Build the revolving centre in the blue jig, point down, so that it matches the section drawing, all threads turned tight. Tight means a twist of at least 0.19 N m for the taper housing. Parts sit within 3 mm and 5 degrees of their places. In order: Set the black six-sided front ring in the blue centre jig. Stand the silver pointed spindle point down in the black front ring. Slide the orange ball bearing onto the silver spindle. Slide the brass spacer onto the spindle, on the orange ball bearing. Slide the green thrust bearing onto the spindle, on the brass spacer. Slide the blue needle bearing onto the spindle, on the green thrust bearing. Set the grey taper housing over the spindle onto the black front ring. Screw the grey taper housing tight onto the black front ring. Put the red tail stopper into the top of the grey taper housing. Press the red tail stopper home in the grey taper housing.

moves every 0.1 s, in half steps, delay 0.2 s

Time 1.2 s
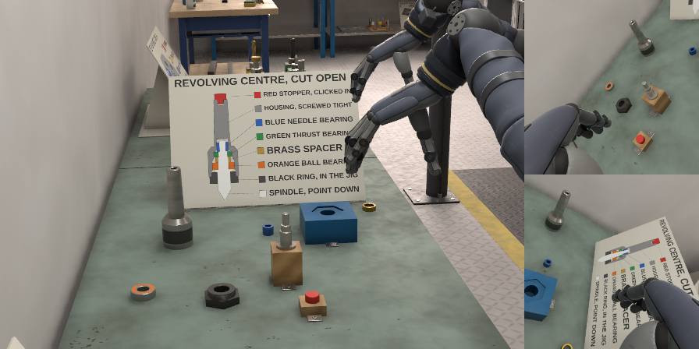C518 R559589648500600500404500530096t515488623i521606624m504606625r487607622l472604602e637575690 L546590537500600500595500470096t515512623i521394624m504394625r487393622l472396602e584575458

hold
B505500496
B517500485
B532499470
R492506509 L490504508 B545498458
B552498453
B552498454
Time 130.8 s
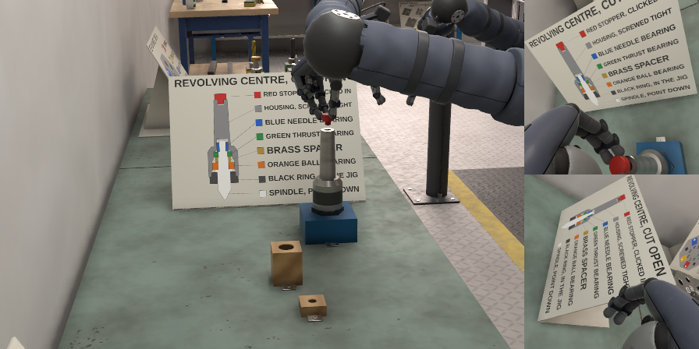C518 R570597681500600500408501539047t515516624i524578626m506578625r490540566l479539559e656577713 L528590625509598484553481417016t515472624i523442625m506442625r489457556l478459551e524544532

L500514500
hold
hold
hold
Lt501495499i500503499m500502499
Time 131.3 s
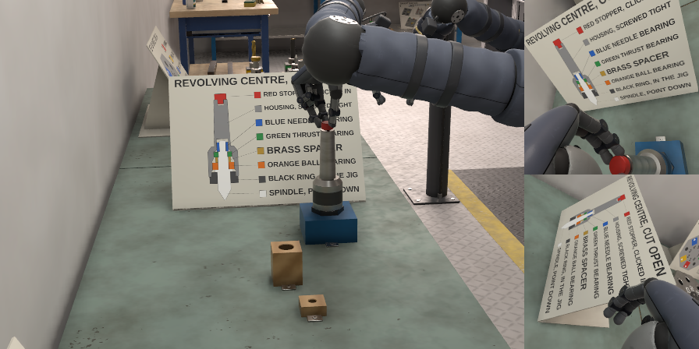C518 R570597681500600500408501539047t515516624i524578626m506578625r490540566l479539559e656577713 L527594625508598484553482417016t515472624i523442625m506442625r489457556l478459551e524546532

L500498500t500501500i500501500m500501500
L500496500t500502500i500498500m500498500
Lt500503500i500497500m500497500
L501498498505500503500t500503500i500496500m500496500
L502500497511500505500t500507500i500489500m500489500r500501502l500501501
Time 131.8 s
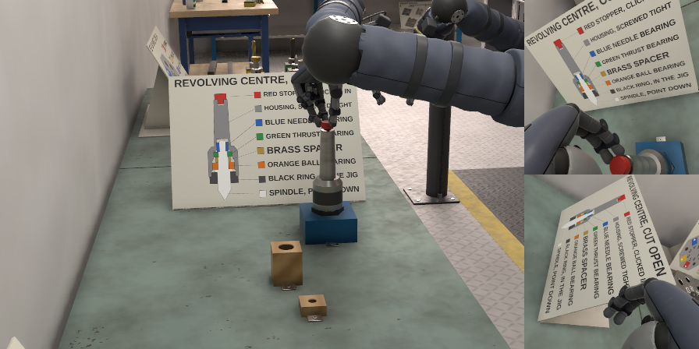C518 R569597681500600500408501539047t515516624i524578626m506578625r490540566l479539559e656577713 L527593625508598484553482417019t515474624i524440625m506441625r489457556l478459551e524546532

L503502492515500506500t500509500i500486500m500485500r500500504l501503503
L505504493518500510500t500506500i500488500r500501504l501502505
L503502495516500509500r500502507
L505502496511500505500
L503500500506500502500l500500502
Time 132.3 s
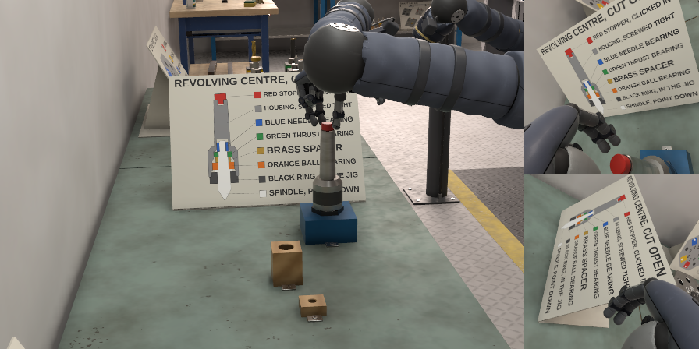C518 R569597681500600500408501539047t515516624i524578626m506578625r490540566l479539559e656577713 L528594624502600494554494416042t515483624i524426625m506426625r490458559l478461554e524548527

L500500500r500500502
Ll500500502
Ll501500502
Lt500496500i500504500m500503500r500500501l501500502
Lt500495500i500505500m500504500
L500502500i500505500m500504500
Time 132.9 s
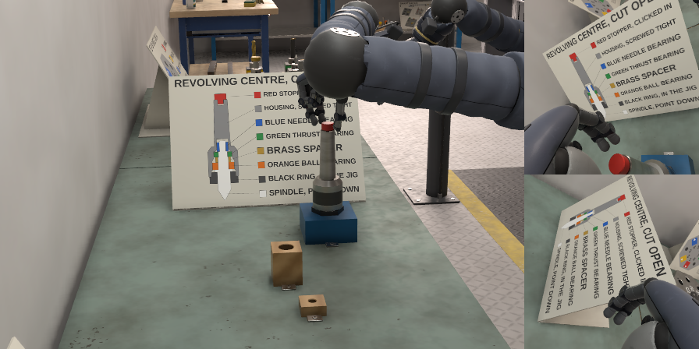C518 R569597681500600500408501539047t515516624i524578626m506578625r490540566l479539559e656577713 L528594624500600500554500416044t515483624i524424625m506424625r490460565l478461558e524549524

Lt500496500i500505500m500504500
Lt500497500i500505500m500504500
Lt500497500i500505500m500504500
Lt500497500i500505500m500504500
Lt500497500i500505500m500504500
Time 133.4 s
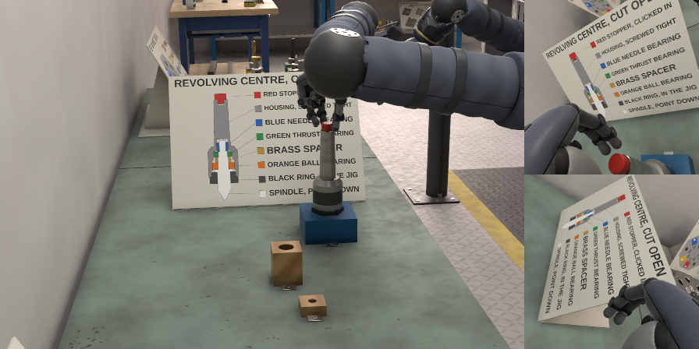C518 R569597681500600500408501539047t515516624i524578626m506578625r490540566l479539559e656577713 L528594624500600500554500416032t515477624i524432625m506430625r490460566l479461559e524549524

Lt500497500i500505500m500504500
Lt500497500i500505500m500504500
Lt500496500i500505500m500504500
Lt500496500i500500499m500504500
Lt500496500i500499499m500504500
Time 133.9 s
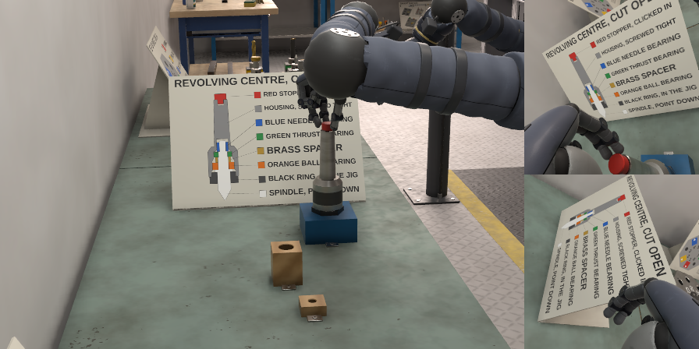C518 R569597681500600500408500539047t515516624i524578626m506578625r490540566l479539559e656577713 L528594624500600500554500416022t515474624i524438626m506435625r490460566l479461559e524549524

Lt500501500m500504500
Lt500496499i499504499m500501499
Lt501488497i499508499m500504498r500500497l500499498
Lt501488497i499507499l501500497
L501502498t501487497m500505498r500500497l501500497
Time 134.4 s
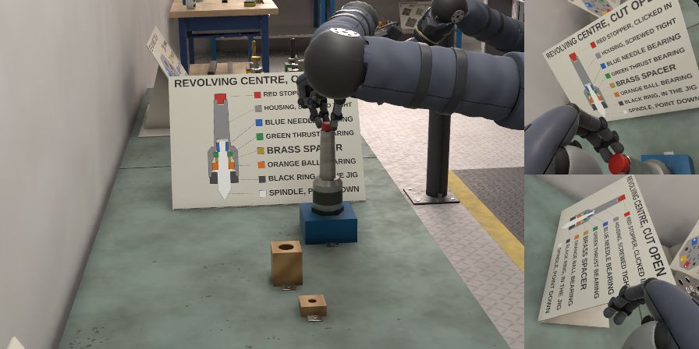C518 R569597681500600500408501539047t515516624i524578626m506578625r490540566l479539559e656577713 L528594624500600500554500416018t515472624i524439625m506439626r490460566l479461559e524549524

L501506498t501487496i498507497m500506497r500500497l501499498
L500510500r500500497l501500498
L500516500t502486495i498508497m500507497l500500498
L498522499t502484495i499509497r500500497l500500498e500502500
L500526497t503481494i499509497m499507497l500500498
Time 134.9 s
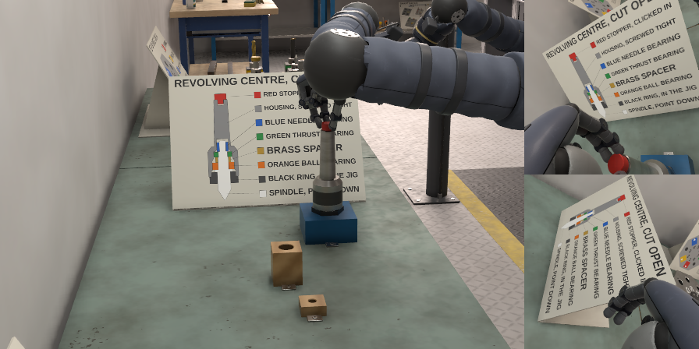C518 R570597681500600500408500539047t515516624i524578626m506578625r490540566l479539559e656577713 L528595624500600500554500416015t514470624i524440625m506440624r490460562l479460555e524549524

L500530497r500499497l500499498
L498530499i498509497l500499498
L498530499r500499498
L498528499
L500518497r500499499l500499499
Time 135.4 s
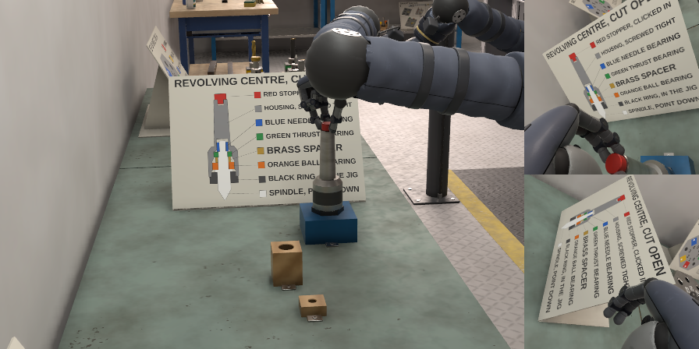C518 R570597681500600500408500539047t515516624i524578626m506578625r490540566l479539559e656577713 L528596624499600501554502416014t514470623i524441625m505441623r490459558l478460552e524549524

L500506497
L498498499
L498492499i498510497r500499499
L500492497
L501492498
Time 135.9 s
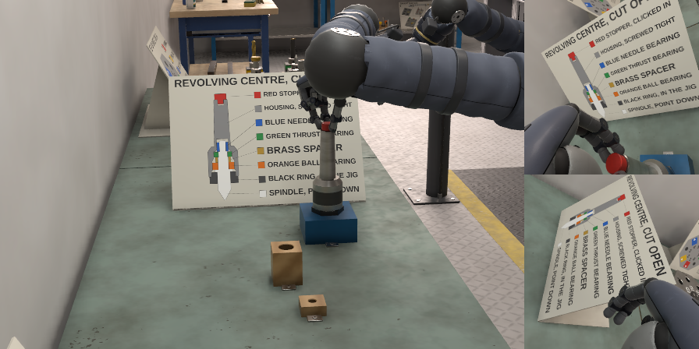C518 R570597681500600500408501539047t515516624i524578626m506578625r490540566l479539559e656577713 L528595624500600500554500416014t515470624i524441625m505440624r490458557l478458551e524549524

L500496500t501483495m500508497
hold
hold
L501492498
L501482498
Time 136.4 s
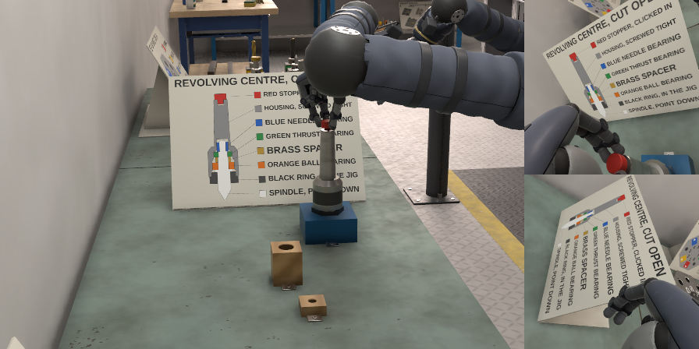C518 R569597681500600500408500539047t515516624i524578626m506578625r490540566l479539559e656577713 L528594624500600500554500416014t515469624i524440625m505440624r490457556l478458551e524548524

L500478500
L500482500
L500488500
hold
hold
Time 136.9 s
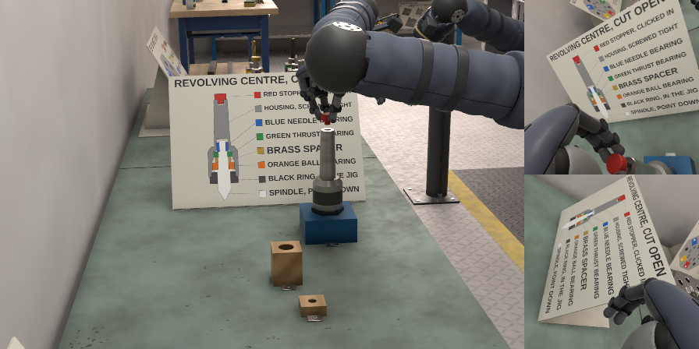C518 R570597681500600500408500539047t515516624i524578626m506578625r490540566l479539559e656577713 L528590624500600500554500416014t514470624i524441625m505440624r490457556l478458551e524547524

hold
L503506500502500504500t503479493i498511496m500510496
L503514500503500509500t503478492m500510495
L503518500503500507500
L500516500i497512495m500510495
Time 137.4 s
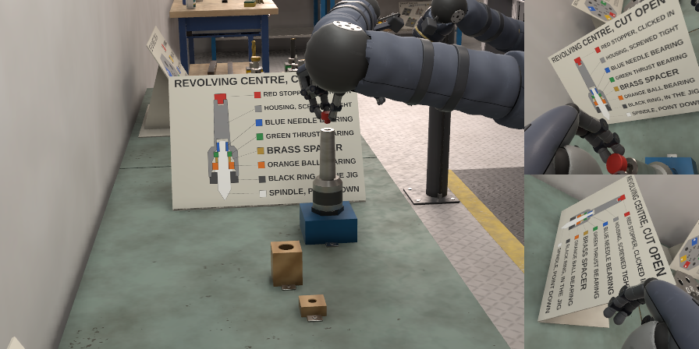C518 R569597681500600500408501539047t515516624i524578626m506578625r490540566l479539559e656577713 L528590624498600501554502416014t514469624i524441625m505440624r490457556l478458551e524547524

L500516500
L500516500
L500512500
L500510500
L500512500
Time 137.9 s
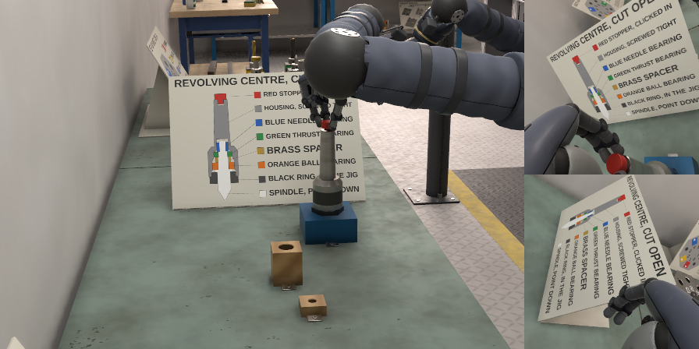C518 R570597681500600500408500539047t515516624i524578626m506578625r490540566l479539559e656577713 L528595624496600502554503416014t515469624i524441625m506440624r490457556l478458551e524549524

L500518500e500500500
L500526500
L501532498
L500536497t503477492i498511496m500508497
L498540499
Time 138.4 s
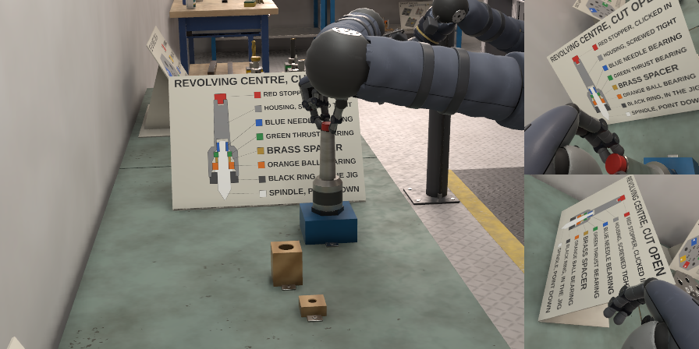C518 R570597681500600500408500539047t515516624i524578626m506578625r490540566l479539559e656577713 L528596624495600503554505416014t514470624i523441625m506441623r490457556l478458551e524549523

L500540497
L500538497
L498526499
L498514499
L498504499
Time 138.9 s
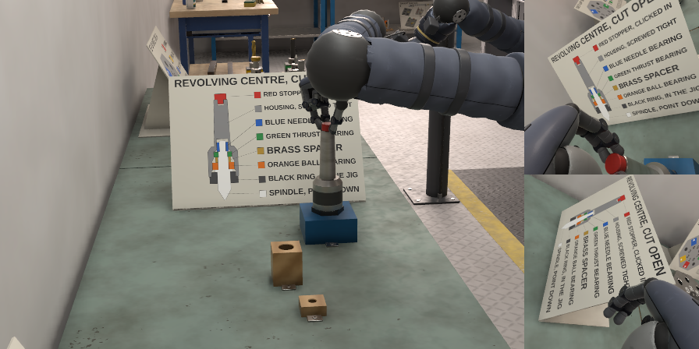C518 R570597681500600500408500539047t515516624i524578626m506578625r490540566l479539559e656577713 L528596624495600503554506416014t514470624i523441625m506441622r490457556l478458551e524549523

L500496497
L500494497
L500494500
hold
hold
hold
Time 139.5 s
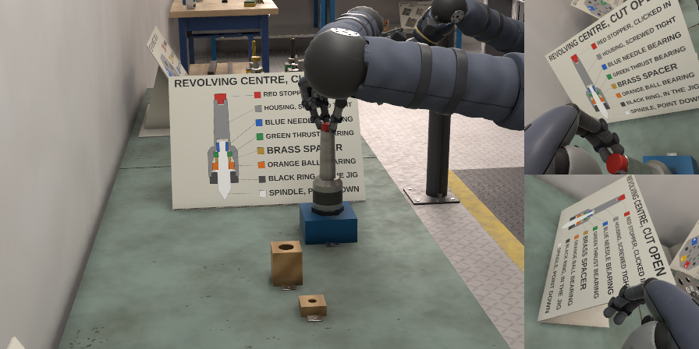C518 R569597681500600500408501539047t515516624i524578626m506578625r490540566l479539559e656577713 L528595624496600501554503416014t515469624i524440625m506440624r490457556l478458551e524549524

L500494500t501489497i499506498m500505498
Lt500499500i500500501m500501500
L500492500t500501500i500498500m500499500
L501488498t500502500i500497500m500497500
L501472496t500503499i500496499m500496499
L500456490t500507500i500491500m500491500r500501502l500501501
L500444466t500512500i500486500m500486501r500503503l501503503
L500442437500500497500i500488500r500502506l501502505e517478437
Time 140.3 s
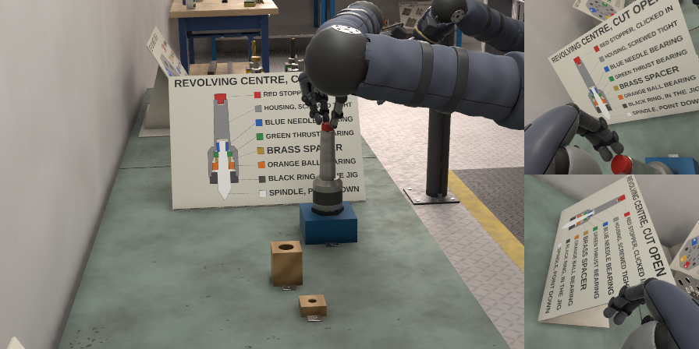C518 R569597681500600500408501539047t515516624i524578626m506578625r490540566l479539559e655577713 L528592624496600502554504416020t515472624i524437625m506437624r490457556l478458551e524547523

L500462410498500496500m500493501r500501504e523490414
L499486397r500500503l500500502
L497500396498502496500i500499500m500499500r500500502l500500503
L496502400r500500502
L497502420498500496500r500500502l500500503
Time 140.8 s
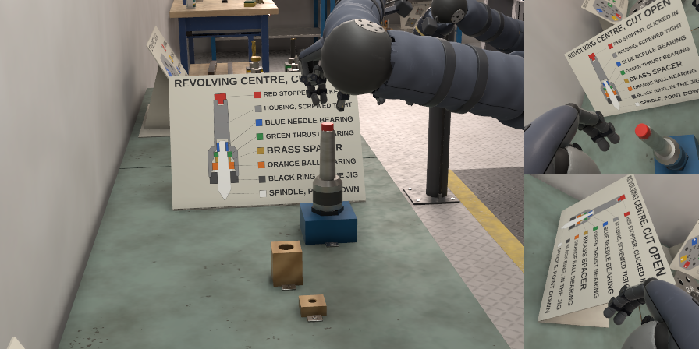C518 R570597681500600500408500539047t515516624i524578626m506578625r490540566l479539559e656577713 L528581606497600501554503416046t515484624i524423625m506423625r490460562l479461556e529545505

L499502446r500500502
L501502474r500500502
L500500493m500499500
hold
hold
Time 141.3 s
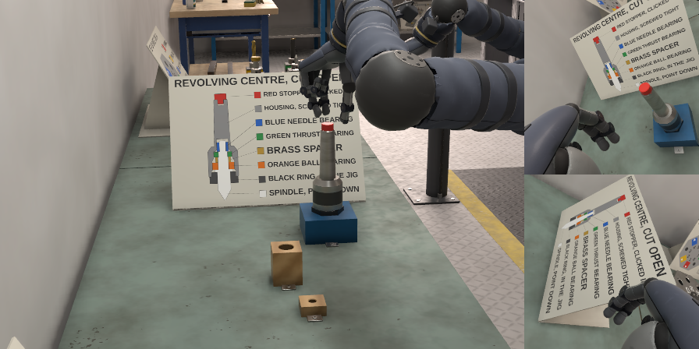C518 R570597681500600500408500539047t515516624i524578626m506578625r490540566l479539559e656577713 L527581587500600501554501416047t515484624i524423625m506423625r490460565l478461559e537551487

hold
hold
hold
hold
hold
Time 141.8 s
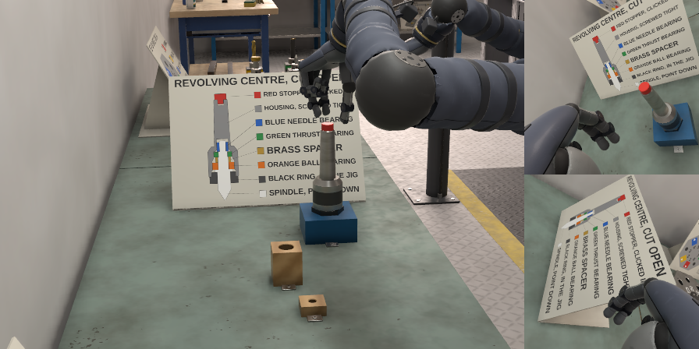C518 R570597681500600500408500539047t515516624i524578626m506578625r490540566l479539559e656577713 L527581587500600500554500416047t515484624i524423625m506422625r490460566l478461559e537551487

hold
hold
hold
hold
hold
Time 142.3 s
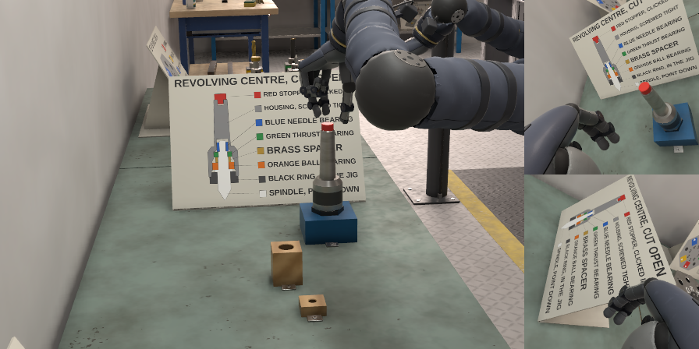C518 R569597681500600500408500539047t515516624i524578626m506578625r490540566l479539559e656577713 L527581587500600500554500416047t515484624i524423625m506422625r490460566l478461559e537551487

hold
hold
hold
hold
hold
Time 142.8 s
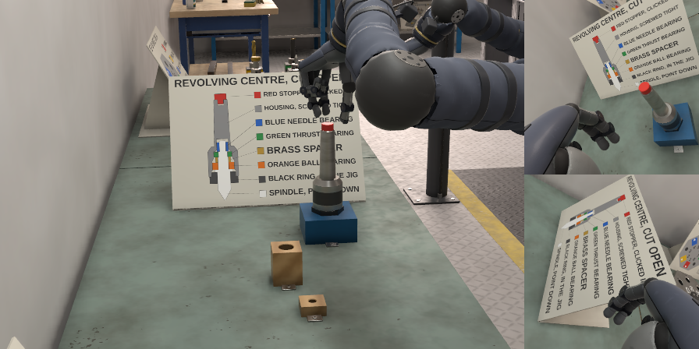C518 R569597681500600500408500539047t515516624i524578626m506578625r490540566l479539559e656577713 L527581587500600500554500416047t515484624i524423625m506422625r490460566l478461559e537551487

done
